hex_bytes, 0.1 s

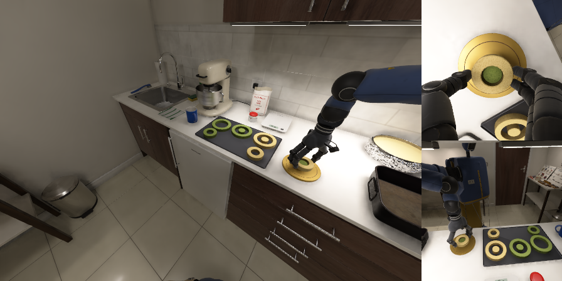R 445 509 454, 0 100 -1, -98 0 -17, 81, tips 0 -52 176, 15 51 178, -15 51 178. Camera 557, 0 64 77, 100 1 0

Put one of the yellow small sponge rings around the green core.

8017FF82580080080090C8007D380080082D800800827800
